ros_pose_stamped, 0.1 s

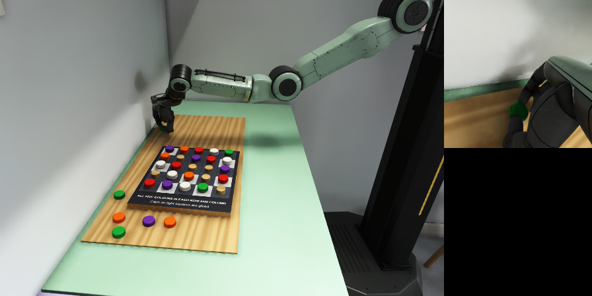R 850 -85 22, 0 0 -100, 56 -83 0, 13, tips 22 33 128, 23 78 130, 8 52 82, -13 49 73. Base. Camera 673 979 527, -4 -87 -48, -100 4 1
pose: {position: {x: 0.8504, y: -0.0845, z: 0.0223}, orientation: {x: 0.956, y: 0.293, z: -0.001, w: 0.001}}
gripper: {position: 0.0128}
thumb: {thumb_x: 0.0223, thumb_y: 0.0332, thumb_z: 0.1284}
index: {index_x: 0.0233, index_y: 0.0778, index_z: 0.1299}
middle: {middle_x: 0.0081, middle_y: 0.0525, middle_z: 0.0822}
ring: {ring_x: -0.0132, ring_y: 0.0489, ring_z: 0.0733}
base: {forward: 0.0000, left: 0.0000, turn_left: 0.000}

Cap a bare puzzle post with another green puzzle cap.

pose: {position: {x: 0.8505, y: -0.0846, z: 0.0262}, orientation: {x: 0.956, y: 0.293, z: -0.002, w: 0.000}}
gripper: {position: 0.0101}
thumb: {thumb_x: 0.0222, thumb_y: 0.0345, thumb_z: 0.1276}
index: {index_x: 0.0233, index_y: 0.0738, index_z: 0.1289}
middle: {middle_x: 0.0081, middle_y: 0.0525, middle_z: 0.0807}
ring: {ring_x: -0.0132, ring_y: 0.0499, ring_z: 0.0713}
